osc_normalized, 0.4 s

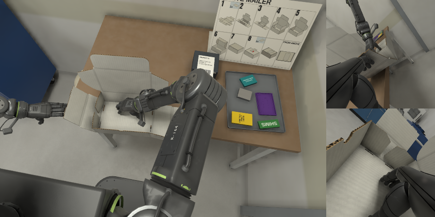R 448 -14 813, 1 3 -100, 13 99 3, 81, tips 12 -10 103, 17 86 105, 3 86 105, -11 87 102, -24 85 87. L 352 257 868, 9 -24 -97, -33 91 -25, 81, tips 13 31 89, 17 -110 89, 3 -110 91, -11 -111 88, -26 -103 72. Base. Camera 124 -215 1652, 41 6 -91, 17 -98 1

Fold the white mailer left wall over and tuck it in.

[0.000, 0.000, 0.000, 0.000, 0.000, 0.000, -0.68, 0.000, 0.000, 0.000, 0.000, 0.000, 0.000, 0.000, 0.000, 0.000, 0.000, 0.000, 0.000, 0.000, 0.000, 0.000, 0.003, -0.004, 0.006, 0.000, 0.000, 0.000, -1.00, 0.000, 0.000, 0.000, 0.000, 0.000, 0.000, 0.000, 0.000, 0.000, 0.000, 0.000, 0.000, 0.000, 0.000, 0.000, 0.000, 0.000, 0.000]
